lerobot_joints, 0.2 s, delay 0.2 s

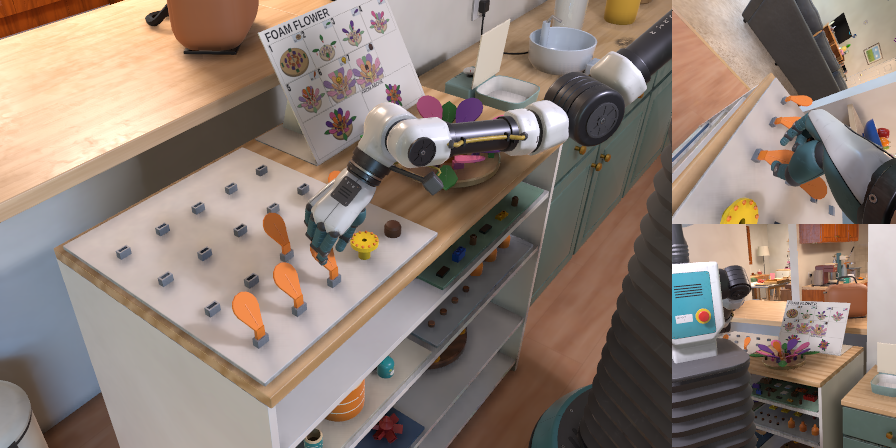R joints 50 -2 48 6 -57 -36, 701 -204 80, 14 -23 -96, 86 51 0, 16, tips 15 25 124, 15 68 126, 7 43 74, -10 40 66, -21 39 60. Torso joints 397. Base. Camera 982 618 774, -27 -76 -59, -94 34 -2
{"j1.pos": 49.8, "j2.pos": -2.1, "j3.pos": 47.7, "j4.pos": 5.5, "j5.pos": -57.5, "j6.pos": -35.9, "grip.pos": 16, "thumb_x.pos": 14.7, "thumb_y.pos": 25.2, "thumb_z.pos": 124.2, "index_x.pos": 15.0, "index_y.pos": 68.1, "index_z.pos": 125.6, "middle_x.pos": 6.7, "middle_y.pos": 43.4, "middle_z.pos": 74.3, "ring_x.pos": -9.9, "ring_y.pos": 40.4, "ring_z.pos": 66.3, "little_x.pos": -21.1, "little_y.pos": 38.6, "little_z.pos": 60.1, "t1.pos": 397.1, "forward.pos": 0.0, "left.pos": 0.0, "turn_left.pos": 0.0}

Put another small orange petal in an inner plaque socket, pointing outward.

{"j1.pos": 49.6, "j2.pos": -2.2, "j3.pos": 47.4, "j4.pos": 5.3, "j5.pos": -57.0, "j6.pos": -35.9, "grip.pos": 16, "thumb_x.pos": 14.8, "thumb_y.pos": 25.0, "thumb_z.pos": 124.2, "index_x.pos": 14.9, "index_y.pos": 67.7, "index_z.pos": 125.6, "middle_x.pos": 6.6, "middle_y.pos": 43.2, "middle_z.pos": 73.8, "ring_x.pos": -9.9, "ring_y.pos": 40.4, "ring_z.pos": 65.5, "little_x.pos": -20.9, "little_y.pos": 38.6, "little_z.pos": 60.1, "t1.pos": 397.1, "forward.pos": 0.2, "left.pos": 0.1, "turn_left.pos": 0.0}
